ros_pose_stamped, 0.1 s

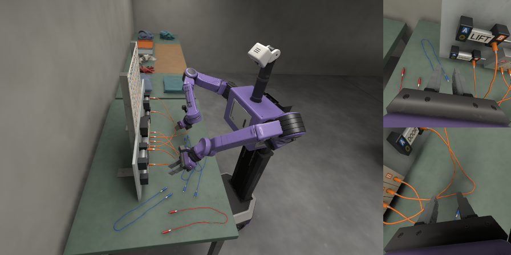R 438 -180 113, 19 -56 -81, -94 -34 1, 46. L 604 212 203, 73 -15 -67, -21 -98 0, 28. Base. Camera 771 780 954, -31 -71 -64, -94 33 8
right_pose: {position: {x: 0.4379, y: -0.1796, z: 0.1135}, orientation: {x: 0.779, y: -0.544, z: 0.252, w: 0.182}}
right_gripper: {position: 0.0464}
left_pose: {position: {x: 0.6044, y: 0.2122, z: 0.2031}, orientation: {x: 0.909, y: -0.094, z: 0.404, w: 0.042}}
left_gripper: {position: 0.0284}
base: {forward: 0.0000, left: 0.0000, turn_left: 0.000}

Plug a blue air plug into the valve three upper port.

right_pose: {position: {x: 0.4248, y: -0.1509, z: 0.1005}, orientation: {x: 0.701, y: -0.615, z: 0.271, w: 0.240}}
left_pose: {position: {x: 0.6043, y: 0.2120, z: 0.2033}, orientation: {x: 0.909, y: -0.094, z: 0.405, w: 0.040}}
base: {forward: 0.0001, left: 0.0000, turn_left: 0.000}
